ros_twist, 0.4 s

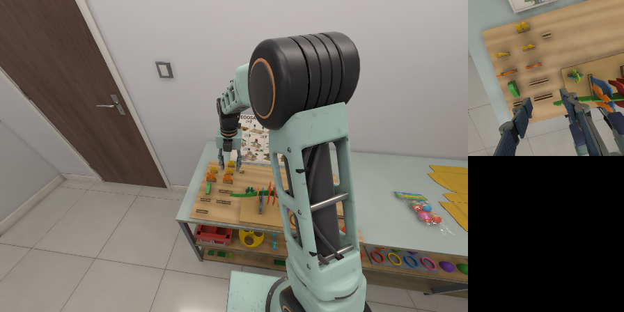R 481 220 223, 0 -1 -100, -2 -100 1, 57. Base. Camera 2 145 735, 73 9 -68, 12 -99 0

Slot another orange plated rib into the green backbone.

twist: {linear: {x: 0.098, y: 0.185, z: -0.088}, angular: {x: 0.00, y: 0.00, z: 0.00}}
gripper: {position: 0.057}
cmd_vel: {linear: {x: 0.000, y: 0.000}, angular: {z: 0.000}}
